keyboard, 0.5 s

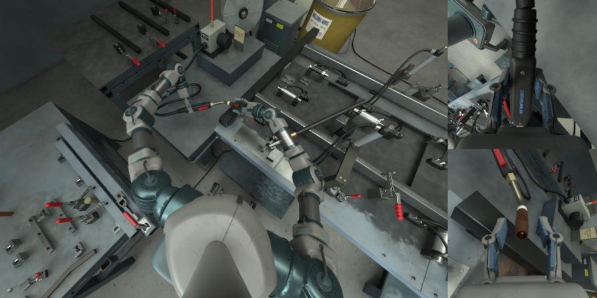R 72 681 531, -71 40 58, 15 -71 69, 50. L -197 747 559, 21 89 -40, -6 42 91, 36. Base. Camera 952, 0 93 37, 100 0 0

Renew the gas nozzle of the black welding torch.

R> a16 f9 w13 L> x36
